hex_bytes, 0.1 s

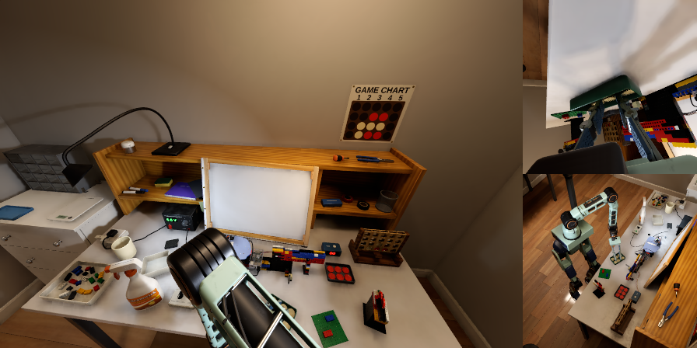R 74 798 323, 66 58 47, -58 0 81, 29. Base. Head 22 30. Camera 826, 0 50 87, 100 0 0

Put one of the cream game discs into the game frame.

80D7FC7EE800800800D34800800800800800
